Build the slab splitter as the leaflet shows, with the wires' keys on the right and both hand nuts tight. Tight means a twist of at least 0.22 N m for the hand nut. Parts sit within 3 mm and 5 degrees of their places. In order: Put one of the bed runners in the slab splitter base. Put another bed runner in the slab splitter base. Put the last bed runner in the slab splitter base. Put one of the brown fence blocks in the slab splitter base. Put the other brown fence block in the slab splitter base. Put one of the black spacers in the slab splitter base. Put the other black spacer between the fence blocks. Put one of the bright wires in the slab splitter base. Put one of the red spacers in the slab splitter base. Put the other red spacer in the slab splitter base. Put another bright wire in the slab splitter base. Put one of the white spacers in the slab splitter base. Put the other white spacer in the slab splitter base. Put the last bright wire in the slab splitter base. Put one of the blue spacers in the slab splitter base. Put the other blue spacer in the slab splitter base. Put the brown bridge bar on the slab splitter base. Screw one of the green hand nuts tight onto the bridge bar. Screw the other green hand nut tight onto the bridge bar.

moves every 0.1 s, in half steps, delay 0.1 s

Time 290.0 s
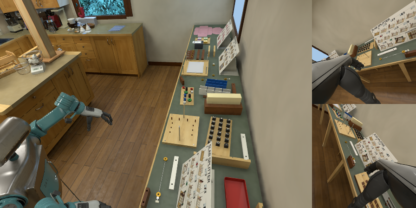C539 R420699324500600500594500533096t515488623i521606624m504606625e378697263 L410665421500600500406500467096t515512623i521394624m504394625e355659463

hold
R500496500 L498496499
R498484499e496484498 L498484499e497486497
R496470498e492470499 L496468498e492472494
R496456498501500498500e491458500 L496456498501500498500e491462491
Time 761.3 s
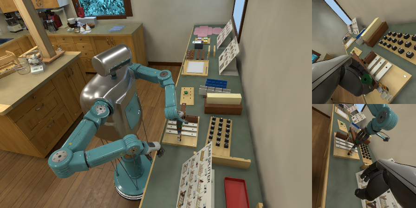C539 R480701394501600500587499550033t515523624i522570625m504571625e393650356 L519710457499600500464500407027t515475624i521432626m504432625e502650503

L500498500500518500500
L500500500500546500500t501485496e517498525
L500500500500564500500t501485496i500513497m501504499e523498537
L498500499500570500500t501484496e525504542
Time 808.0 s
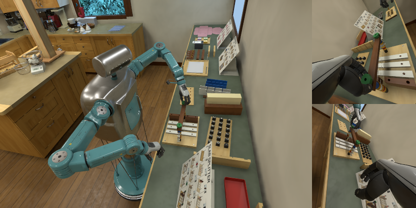C539 R480701394501600500587499550033t515523624i522570625m504571625e393649356 L533709513499600500458500591026t514475624i521433626m503434625e495640597

L498510504499576502500
L498510504499582502500
L498510504500584500500
L498508504500582500500e539514447
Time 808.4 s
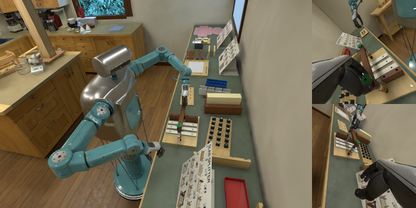C539 R480701394501600500587499550033t515523624i522570625m504571625e393650356 L533709513499600500511501599026t514474624i521433626m503434625e499648594

L498508504499582502500e537510442
L498508504499582502500e537510436
L498510504500582500500e535508432
L500508504500582500500t504482495i499514496e531508431
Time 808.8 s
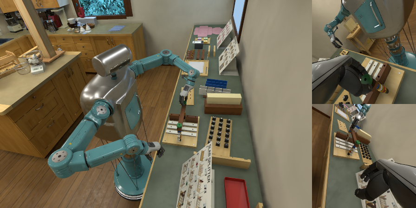C539 R480701394501600500587499550033t515523624i522570625m504571625e393649356 L533709513499600499565502576026t514474624i521433626m503434625e507650582

L500508504500582500500e527506429
L501510503500582500500e523498429
L499510502500582500500e519494432
L499508502500582500500e514496438
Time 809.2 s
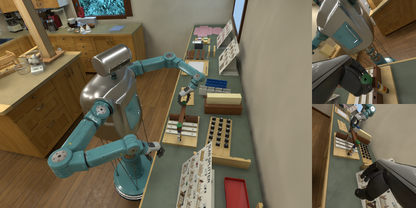C539 R480701394501600500587499550033t515523624i522570625m504571625e393649356 L533709513498600498596502527026t515474624i521433626m503434625e513650567

L500508504501582498500e511498446
L500508504503570499500e505498459
L499508502502540501500
hold
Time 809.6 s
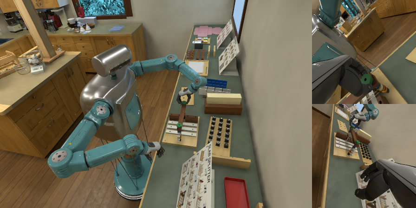C539 R480701394501600500587499550033t515523624i522570625m504571625e393649356 L533709513499600499596501471026t515475624i521433625m503435625e515649556

hold
hold
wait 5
Lt501488497i500509497m501502499
Lt500497500i500502500m500501500
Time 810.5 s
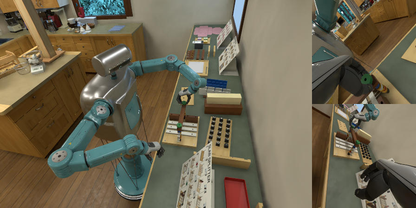C539 R480701394501600500587499550033t515523624i522570625m504571625e393649356 L533709513498600500594501466026t515475624i521433625m503435625e515649555

Lt500501500i500499500m500499500
L501508503t500501500i500498500m500498500
Lt500501500i500498500m500497500
Lt500501500i500497500m500497500
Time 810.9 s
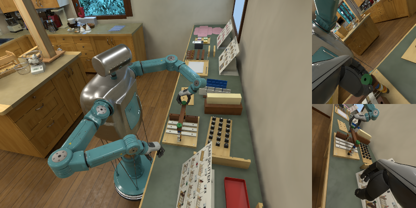C539 R480701394501600500587499550033t515523624i522570625m504571625e393649356 L533710513498600500594502466030t515478624i521432625m503434625e515649555

Lt500506500i500493500m500491500
Lt500511500i500490500m500489500
Lt500508500
Lt500503500
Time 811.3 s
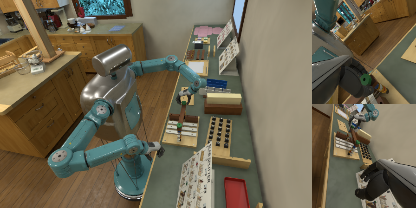C539 R480701394501600500587499550033t515523624i522570625m504571625e393649356 L533710513498600500594502466043t515483624i521425626m503425625e515649555

hold
Lm501500500
L500500500500488500500
L500500500500448500500
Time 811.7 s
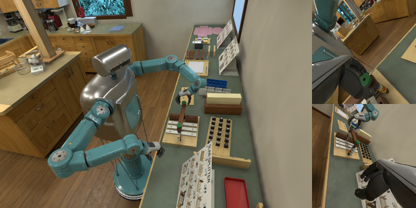C539 R480701394501600500587499550033t515523624i522570625m504571625e393649356 L533710513498600500594502466050t515486624i521421625m504421625e515649555

L499500502500412500500e493504556
L499500502502396501500e485500572
L500500500502394501500e477498582
L498498499500394500500e469496589
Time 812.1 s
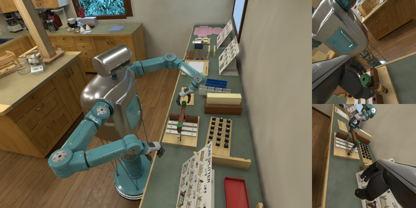C539 R480701394501600500586499550033t515523624i522570625m504571625e393650356 L533710514499600500596501528050t515486624i521421625m504421625e513650565

L498500499500394500500e460496594
L499500502500394500500e456492590
L500500500500394500500e452488584
L498498499500392500500e449482576
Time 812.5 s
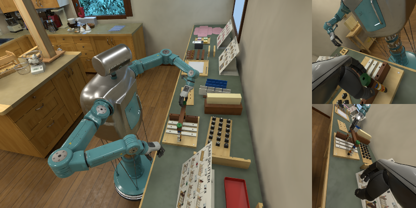C539 R480701394501600500587499550033t515523624i522570625m504571625e393649356 L533710514499600500549500587050t515486624i521421625m504421625e506649584

Re500502500 L498500499500398500500e454476558
Re500500500 L499498497500412500500e466464537
L499500497500426500500e476460520
L499498497500432500500e484470512
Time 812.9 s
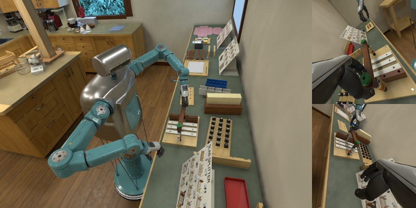C539 R480701394501600500587499550033t515523624i522570625m504571625e393650356 L533710514499600501481499598050t515486624i521421625m504421625e497643595

L498498499500432500500e488494512
L498498499500434500500e495516511
Re502498501 L500502500500432500500e502532505
L504500500500422500500e515524491
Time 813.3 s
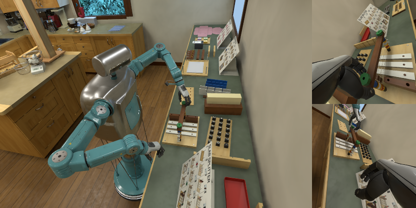C539 R480701394501600500587499550033t515523624i522570625m504571625e393650356 L532710513498600501438498578050t515486624i521421625m504421625e494641598

L504498500500412500500
L503496497501406498500
L502496496503398499500
L501500498503394499500e557490407
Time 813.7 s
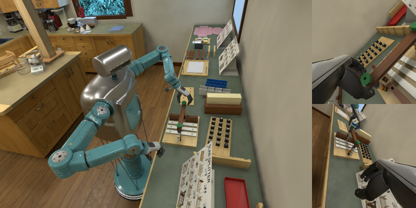C539 R480701394501600500587499550033t515523624i522570625m504571625e393650356 L533710513498600500403498525050t515486624i521421625m504421625e499644593

L502500501503394499500e551490405
L502500501503394499500e544498401
L498502499504392502500e536496404
L498498499504392502500e525472404
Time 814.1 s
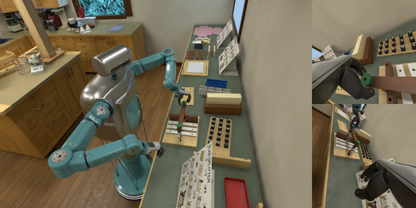C539 R480701394501600500587500550033t515523624i522570625m504571625e393650356 L533710513499600499414498449050t515486624i521421625m504421625e510643574

L499500502504394502500e515456408
L502498501504420502500e503460434
L500496500502462501500e499476467
hold
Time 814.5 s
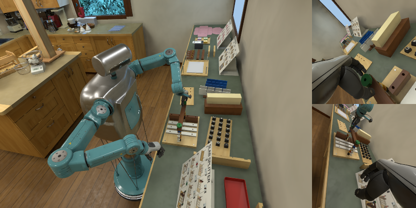C539 R480701394501600500587499550033t515523624i522570625m504571625e393649356 L533709513498600500462499408050t515486624i521421625m504421625e513637557

L500500500
hold
hold
hold
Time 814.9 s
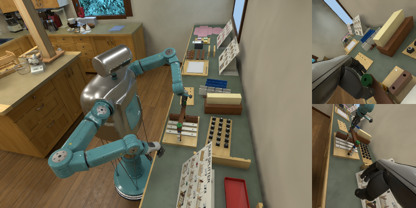C539 R480701394501600500587499550033t515523624i522570625m504571625e393650356 L533710513498600500463499407050t515486624i521421625m504421625e513636556

hold
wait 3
L501498498500494500500t500497500i500503500m500502500
L502496496500490500500t500495500i500505500m500504500
Lt500495500m500504500
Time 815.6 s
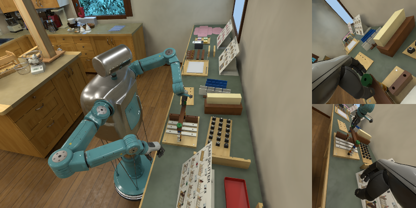C539 R480701394501600500587499550033t515523624i522570625m504571625e393650356 L533709513498600500465499406048t515485624i521422625m504422625e513636555

L500500500500498500500t500495500i500505500m500504500
Lt500496500i500505500m500504501
Lt500496500i500505500m500504501
Lt500496500i500505500m500505500
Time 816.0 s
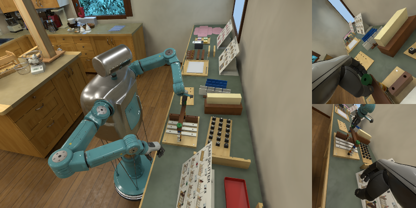C539 R480701394501600500587499550033t515523624i522570625m504571625e393650356 L533709513498600500467499406036t515479625i521428626m504427625e513636555

Lt500496500i500505500m500506500
Lt500495500i500501500m500506500
Lt500499500i500502500m500501500
Lt501492498i500506498m500502498
L501500498t501485496i500511497m500504498
Lt502480494i500514496m500507497
hold
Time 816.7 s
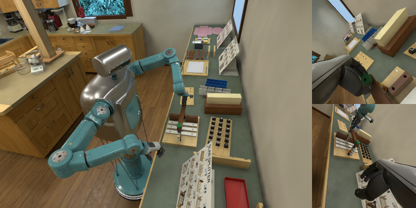C539 R480701394501600500587499550033t515523624i522570625m504571625e393650356 L534709513498600500467499406028t515475624i521432625m504432625e513636555

L500498500500506500500i499514496m500507498
L500498500500534500500
L500500500498562499500i499515496
L500500500498578499500
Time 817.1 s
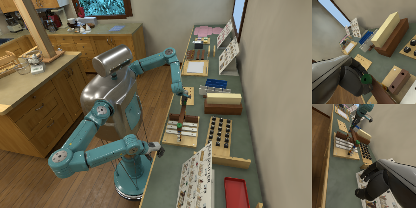C539 R480701394501600500587499550033t515523624i522570625m504571625e393650356 L533709513498600500452499412027t515474624i521432625m504432625e513636556

L500500500498582499500e484484554
L500500500500582500500e481484557
L498500499499580502500e479492567
L497500501497580501500e473500576
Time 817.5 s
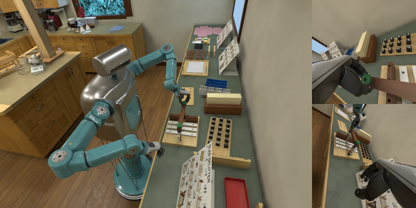C539 R480701394501600500587499550033t515523624i522570625m504571625e393650356 L533709513499600501411499455027t515475624i521433625m504433625e510633567

L497500501497580501500e468504578
L497500501498582499500e463510578
L497500501497582501500t500481495i500514496e460522579
L497500501497580501500e460530574
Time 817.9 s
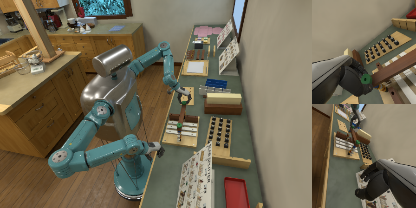C539 R480701394501600500587499550033t515523624i522570625m504571625e393650356 L533709513499600500401499513027t516475624i521432625m504433625e504634583

L499502502499580502500e464528561
Re500506500 L499502502499582502500e467526549
L497502501499580502500e476516533
L499502502497574501500
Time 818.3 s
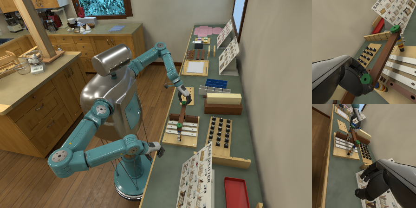C539 R480701394500600500587499550033t515523624i522570625m504571625e393649356 L533709513499600500426499567027t515474624i522432625m504433625e496639595

L499502502497570501500
L499500502498570499500e504528502
L501502503500572500500e511546496
L501502503499576502500
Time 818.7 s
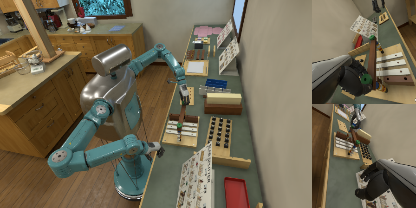C539 R480701394501600500587499550033t515523624i522570625m504571625e393649356 L533709513499600500469500595026t514474624i522432625m504433625e495642598

L499502502499580502500
L499502502500582500500
L501502503500582500500
L501502503500582500500e539510443
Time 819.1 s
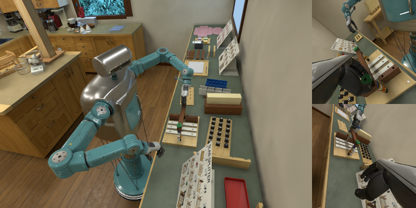C539 R480701394501600500587499550033t515523624i522570625m504571625e393650356 L533709513499600500526501597026t514474624i522432625m504433625e500649593

L501502503500582500500e539506436
L502502501500582500500e537504431
L502502501500582500500e534506430
L502502501500582500500t503482495e530504428
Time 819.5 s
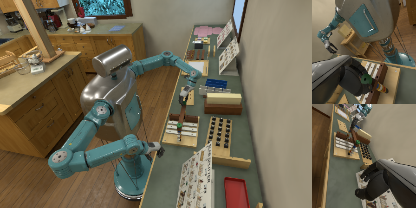C539 R480701394501600500587499550033t515523624i522570625m504571625e393650356 L533709513498600499576502565026t514474624i522432625m504433625e508651580

L502502501500582500500e524496427
L502502501500582500500e520492430
L502502501498582499500e515492437
L502502501498582499500e512496444
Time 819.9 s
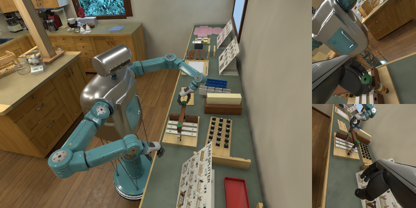C539 R480701394501600500587499550033t515523624i522570625m504571625e393650356 L533710513498600499599502511026t514474624i522432625m504433625e513651565

L502502501501582498500e507494450
L502502501501566498500e503494464
L502502501500534500500
hold
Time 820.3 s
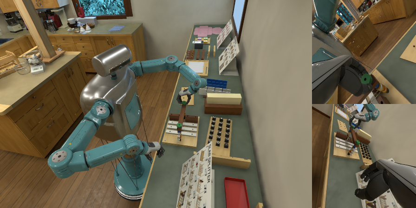C539 R480701394501600500587499550033t515523624i522570625m504571625e393649356 L534709513498600500592502460026t515474624i522432625m504433625e515650555

hold
hold
hold
Lt504482495i498515496
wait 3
Lt502489498i500509498m501503499
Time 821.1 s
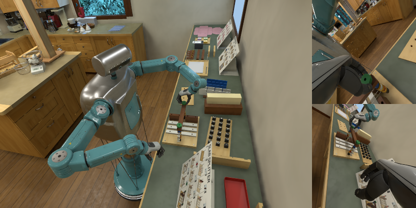C539 R480701394501600500587499550033t515523624i522570625m504571625e393649356 L534709513498600500591502459028t514475624i521431626m504432625e515649554

Lt500498500i500502500m500501500
Lt500501500i500499500m500499500
Lt500501500i500498500m500498500
L502502501t500502500i500498500m500498500
Lt500502500i500498500m500497500
Lt501507500i500493500m500492500
Lt501509500i500491500m500488500
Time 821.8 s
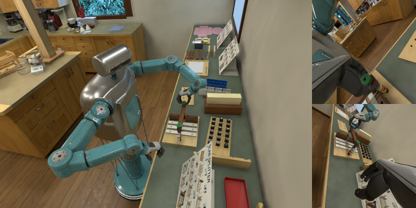C539 R480701394501600500587499550033t515523624i522570625m504571625e393649356 L534710513498600500591502459033t514477624i521429626m504429625e515649554

Lm500492500
Lm500497500
hold
hold
L500500500500484500500
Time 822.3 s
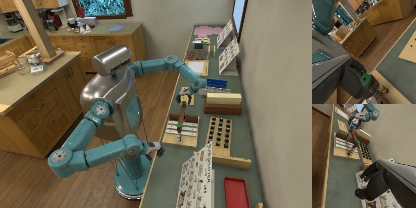C539 R480701394501600500587499550033t515523624i522570625m504571625e393649356 L534710513498600500591502459050t515485624i521420626m504420625e515649554

L500500500501446498500
L497500501503412499500e492504551
L499500502502398501500e487502569
L500500500500394500500e481500581
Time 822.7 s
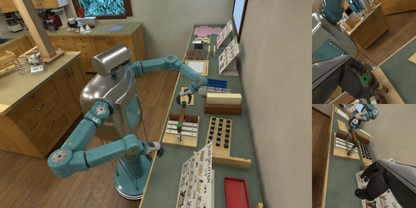C539 R480701394501600500587499550033t515523624i522570625m504571625e393649356 L534710513499600500600501493050t515486624i521420626m504420625e514650560

L498500499500394500500e473500591
L497498501500394500500e466496592
L497498501499396502500e457494591
L498500499500396500500e451490585
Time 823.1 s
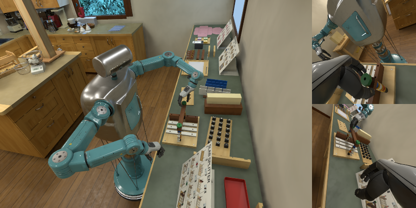C539 R480701394501600500587499550033t515523624i522570625m504571625e393650356 L534710513499600501576500565050t515486624i521420626m504420625e509650578

L500500500500394500500e451484575
L498500499500398500500e451480566
L498500499500410500500e462474546
Re499498502 L501498498498420499500e472464529
